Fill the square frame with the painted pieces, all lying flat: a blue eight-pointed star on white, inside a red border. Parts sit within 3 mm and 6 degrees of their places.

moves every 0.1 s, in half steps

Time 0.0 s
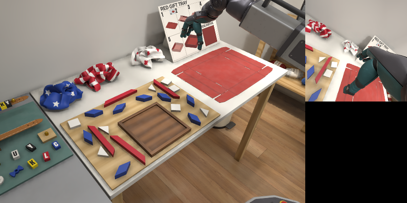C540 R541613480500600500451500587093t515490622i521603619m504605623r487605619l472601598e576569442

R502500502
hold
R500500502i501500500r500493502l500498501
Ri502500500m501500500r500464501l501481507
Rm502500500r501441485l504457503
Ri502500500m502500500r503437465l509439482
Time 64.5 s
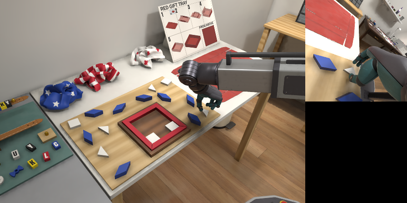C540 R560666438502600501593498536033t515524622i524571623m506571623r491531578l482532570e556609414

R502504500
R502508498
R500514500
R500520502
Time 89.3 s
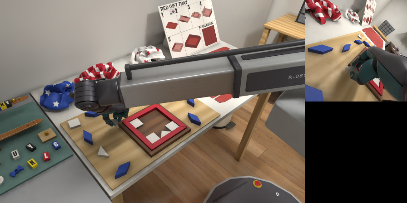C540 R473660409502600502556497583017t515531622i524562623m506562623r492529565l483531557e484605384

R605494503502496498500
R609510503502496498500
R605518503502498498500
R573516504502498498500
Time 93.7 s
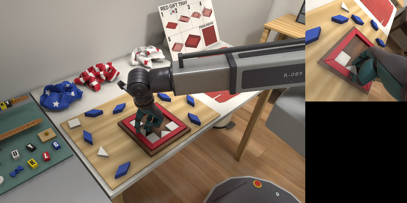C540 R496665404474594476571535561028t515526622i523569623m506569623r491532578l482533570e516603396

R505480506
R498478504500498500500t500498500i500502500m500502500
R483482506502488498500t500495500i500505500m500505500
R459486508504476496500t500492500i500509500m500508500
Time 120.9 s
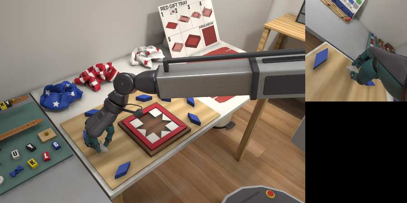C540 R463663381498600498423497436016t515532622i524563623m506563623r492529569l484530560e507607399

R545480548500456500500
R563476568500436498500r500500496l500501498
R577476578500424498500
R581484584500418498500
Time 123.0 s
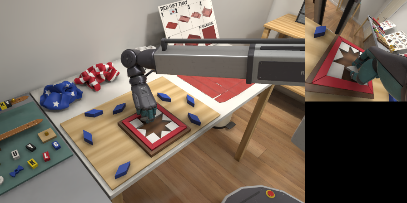C540 R501666419502600498544497410016t515532622i524563623m506563623r492529565l483531557e507610435

R502510504500470500500t500508498i499495499m501496499
R502506504500464500500t500503499i500498499m500499499r500500499
R502504504500466500500t500499500i500501500m500501500r500500499
R504502502505478506500r499500500
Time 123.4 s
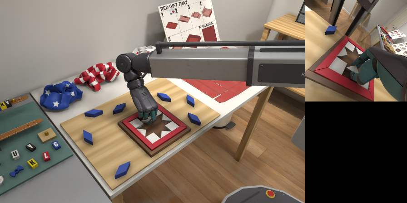C540 R501668420502600498563497422018t514530622i524563623m506564623r492529565l483531557e502612432

R502498498509490511500t501500500i500501500m500501500r499500500
R504494496516498514500t500499500i500501500m500501500r500500499
R506494497520500518500t500497500i500504500m500503500r500500499
R506494497522500520500t500495500i500507500m500505500
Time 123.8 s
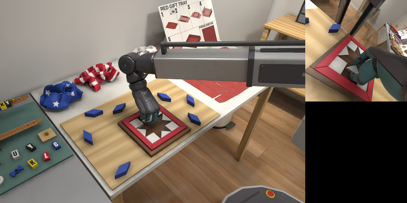C540 R501667419494600507566509426021t515529622i524564623m506565623r492529565l483531557e507608426

R506492497522500520500t500497500i500505500m500504500r500500501l500500502
R506494495522500520500m500502500r500501507l500500506
R504494498522500520500r500501506l500500505
R497496506513500513500i500499500l500501509
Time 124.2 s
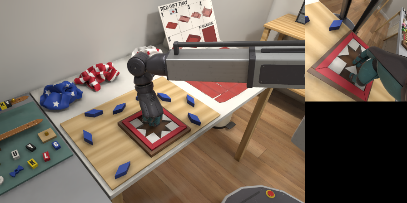C540 R502666419478594525563533429029t514526622i524570623m506570623r492529570l483531561e516604417

R490498515505500506500r499501503l500500504
R486500520r499501503
R486500520m501500500r499501503l500500502
R488500517r500501503l500501502
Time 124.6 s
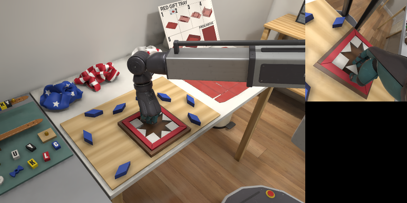C540 R499666422476593527562536430029t514526622i524569623m506570623r491530574l483531565e514604419

R490500515t501500500r500501503l500501502
R493500513l500501502
R495500509r500500502l500501504
hold
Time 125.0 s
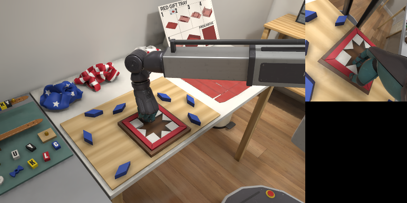C540 R497666424476593527562536430029t515526622i524569623m507570623r491531577l482532568e512604421

hold
R502498500i499500500
R504498498
R504500500
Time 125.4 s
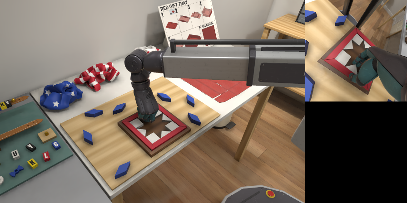C540 R497666424476593527562536430029t515526622i524569623m507570623r491531579l482532570e513604421

hold
hold
hold
R502484500
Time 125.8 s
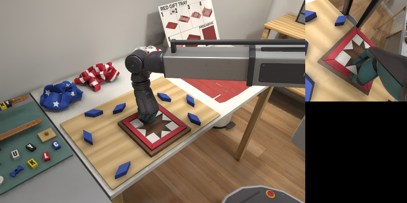C540 R497666424476593527562536430029t515526622i523569623m507570623r491531579l482532570e513604421

R504468500
R504460500
R502464500
R502478500
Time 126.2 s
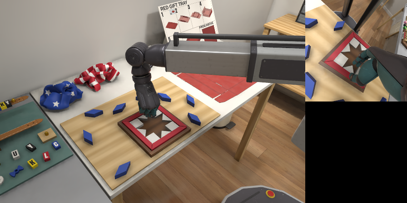C540 R498658423476593527562536430029t515526622i523569623m507570623r491531579l482532570e514598420

hold
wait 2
Rt500499500i500502500m500499500
Rt499492502i499510501m499492497
Rt500479502i497522499m498481488
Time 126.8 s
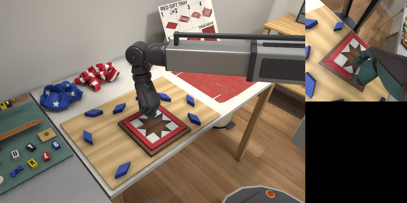C540 R498658423476593527562536430031t515524622i523572623m506568622r491531579l482532570e514597420

Rt500470500i495529496m499472475
Ri495525495m500476470
Rt500482498i495514496m501487481
Rm501494490
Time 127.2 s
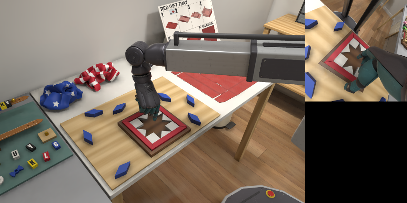C540 R498658423476593527562536430060t515495623i518602619m506539593r491531579l482532570e514597420

Rm501497494
Rm500498494
R499498508498506498500t500503500i499497501
R498494518496516496500t500507500i499494502
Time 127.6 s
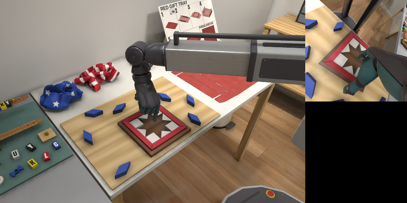C540 R498658423476593527562536430064t515490622i516603619m506536588r491531579l482532570e513597421

R496490539489534493500t500510500i499491503
R495486563483554490500t500511500i500490503
R493490583475570489500t500510499i500489502
R492500591471576491500t500511500i500489502
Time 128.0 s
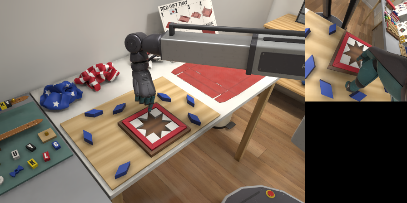C540 R497656435492597521533522408046t515503622i515591622m506536586r491531579l482532570e511597439

R492516593469580495500t500510500i500489501
R494532597470582501500t500508500i500491500
R498534581474568503500t500506500i500494500
R501524548484542504500t500505500i500494500
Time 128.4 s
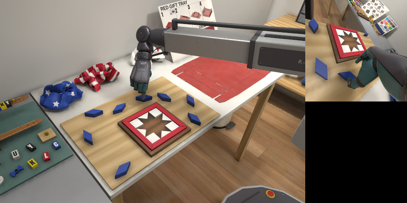C540 R496661453501600501479501402029t515513622i515579623m506536586r491531579l482532570e518605467

R500512520494518503500t500505500i500495500
Ri500499500
Rt500500499i500494500m500500499r500500498
R502500502500500502500t500497500i499500500m501500500r500500499
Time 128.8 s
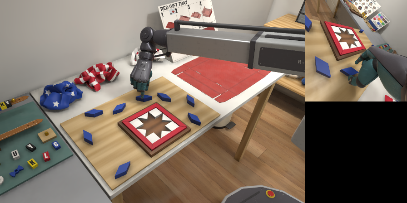C540 R496662455500600498471498404023t515518622i516575623m506536586r491531578l482532570e520607470

Rt500499500i499499500
Rt500503500m500500501
Rt500501500
Rt501505500i501495500m500500499r500500499
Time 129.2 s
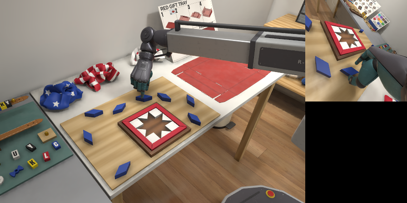C540 R496663455499600498471498404022t515518622i515574623m506536587r491531578l482532570e521607470

Rt500501500i501500500m500501500
Rt500502500i500498500m500501500
R502504500498500500500i500503500m500500501
R502510500
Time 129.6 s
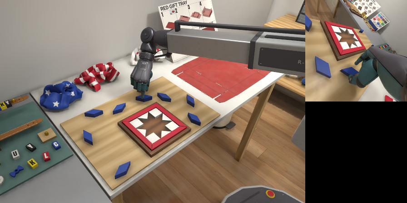C540 R496663455499600498471498404020t515520622i515573623m506537587r491531578l482532570e521608470

R502514502i500502500
R500516502
R500516502
R500514502
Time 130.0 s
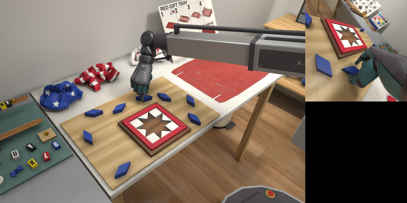C540 R496667455499600498471498404020t515520622i515574623m506536587r491531578l482532570e520611470

R502510502
R502506502
hold
Rt500502500i500499500
Rt500505500i500496500
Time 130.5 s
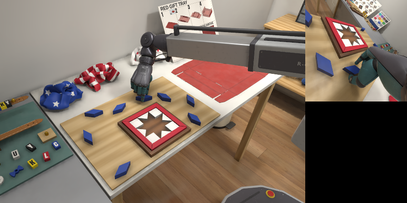C540 R496668455499600498471498404020t515520622i515574623m506536587r491531578l482532570e520612470

hold
Rt500504500i500496500
Rt500504500i500496500
Rt500504500i500496500
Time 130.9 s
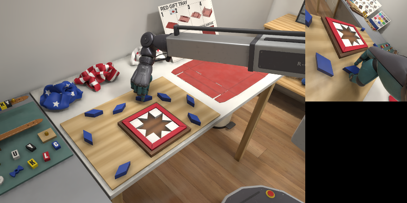C540 R496668455499600498471498404013t515525622i516570623m506536587r491531578l482532570e521612470

Rt500504500i500495500
Rt500504500i500494499
Rt500503499i500496499m500500499
Rt500507498i501492499m500498496r500499496l501499497
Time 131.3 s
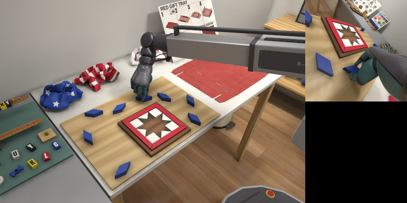C540 R496668455499600498471498404010t515527622i515567623m506536587r491531578l482532570e520612470

Rt500508497l501499496
Rm500498496r500499496
Rm500498496r500499496l501499496
Rm500498496r500499496l501499496
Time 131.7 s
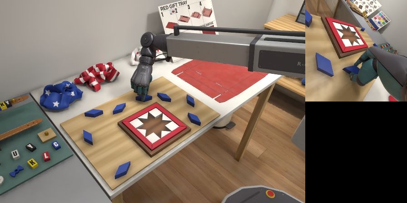C540 R496668455499600498471498404008t515527622i515566623m506534582r492530574l483531566e521612470

Rt501508498m500499496r500499496
R500498500m500499496r500499496l501500497
R500488500m500499496r500499496
R502476502
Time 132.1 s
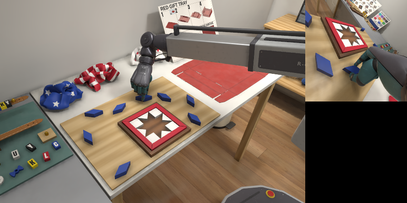C540 R496667455499600498471498404007t515527622i515566623m507533577r492529570l483530561e520612470

R502468502m500500497r500500496l500501498
R502464500
R505472491
R512482479500496500500m500500498r500500497l501500500
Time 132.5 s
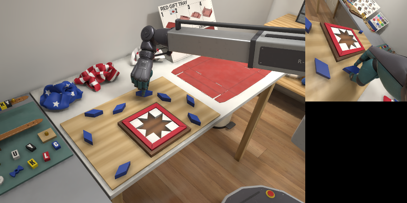C540 R496661454499600498471498404007t515527622i515566623m507533575r492529567l483531559e521606469

R523482455500492500500
R534478436500490500500
R538478422498488500500
R540484417498486500500
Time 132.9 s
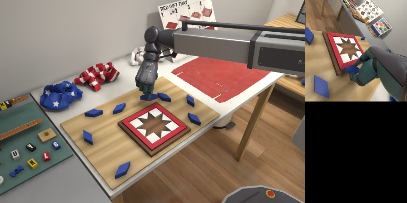C540 R502657442499600498477498403007t515527622i515566623m507533573r492529566l483531558e526602458

R542494417498486500500
R542504417500486500500
R542514417500486498500
R540518421498488498500
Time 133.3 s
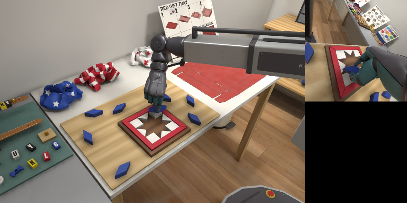C540 R510657426499600498486498401007t515527622i515566623m507533573r492529566l483531558e533602441

R526516445498492500500
R513508472498496500500
R505502493
hold
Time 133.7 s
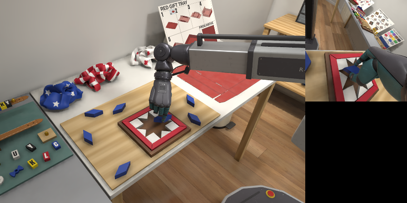C540 R515659416500600497492497400007t515527622i515566623m507533573r492529566l483531558e535604435

hold
R500500502
hold
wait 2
R500506502
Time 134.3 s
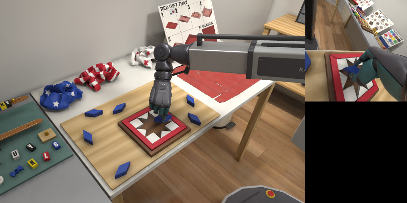C540 R515660416500600497491497400007t515527622i515566623m507533573r492529566l483531558e535604435

R500514504502500500500
R500516504
R500514502
R500512502
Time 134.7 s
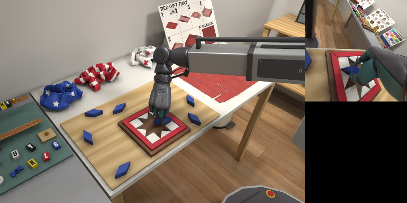C540 R515663416500600498491498400007t515527622i515566623m507533573r492529566l483531558e535607435

R500512502
R502510502
hold
R504502504t502508498
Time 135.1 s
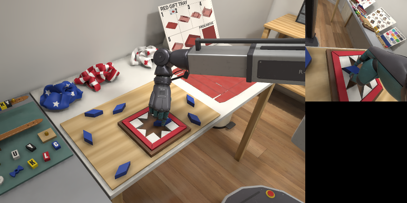C540 R515665416500600498491498400007t515527622i515566623m507533573r492529566l483531558e535609434

R507500505
R507500507
R507498507t501506498i500496499
Rt500502500i500499500r500500499
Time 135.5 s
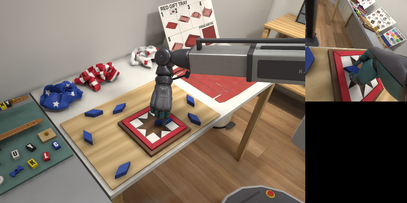C540 R516665417500600498491498400007t516527622i515566623m507533573r492529566l483531558e536609435

Rt499500500i500501500r500500501l500500501
Rt500499500r499500500l500500499
Rt500499500r500500499l500500499
Rt500498500i500501500r500500499l501500500
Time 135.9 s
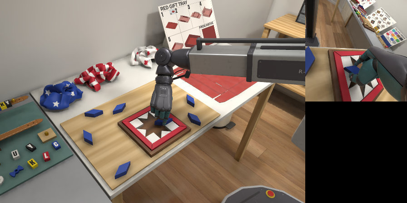C540 R516665417500600498491498400009t515526622i515567623m507533573r492529566l483531557e536608435

Rt500497500i500503500l500500501
Rt500495500i500508500m500501503r500500503l500500502
Ri500506500m500500506l499501505
Rt500498500m500503511l500501508
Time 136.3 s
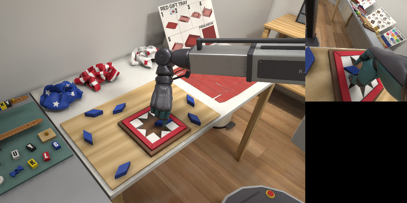C540 R516665417500600498491498400017t515521622i515573623m507533577r492529569l482531561e536608435

Rr499500503l500500505
Rr499501503l500500506
Rm500501503r499501503l500501506
Rm500501503r500501503
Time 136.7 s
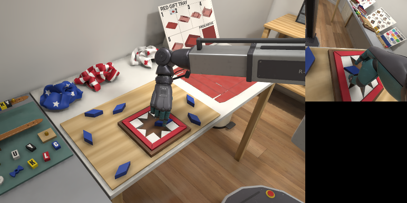C540 R516665417500600498491498400019t515521622i515574623m507536585r491530574l482532567e536608435

Rr500501503
Rr500501503
hold
Rl500500502
R502488502
R502476504
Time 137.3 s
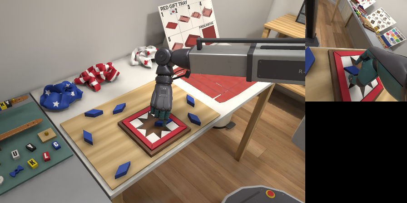C540 R516664417500600498492498400019t515521622i515574623m507536587r491531578l481532570e537608435

R512474515500508500500
R523480532500518500500
R546480559500532500500
R565478584500544500500
